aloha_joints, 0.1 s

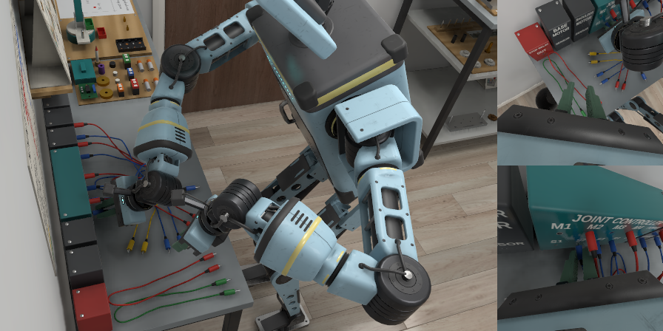R joints 110 -16 -114 57 51 -87 74, 605 50 41, 60 -40 -69, 0 -87 50, 11. L joints 100 75 -68 127 84 -67 10, 469 277 182, 36 -33 -87, -68 -74 0, 23. Torso joints 386. Base. Camera 668 899 1110, -32 -62 -72, -94 33 13
[1.745, 1.304, -1.191, 2.218, 1.459, -1.170, 0.167, 0.21, 1.918, -0.283, -1.983, 0.996, 0.895, -1.511, 1.296, 0.10, 0.386, 0.000, 0.000, 0.000]

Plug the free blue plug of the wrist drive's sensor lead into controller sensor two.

[1.745, 1.302, -1.191, 2.213, 1.460, -1.170, 0.164, 0.21, 1.914, -0.293, -1.991, 0.951, 0.884, -1.481, 1.275, 0.00, 0.386, 0.000, 0.000, 0.000]
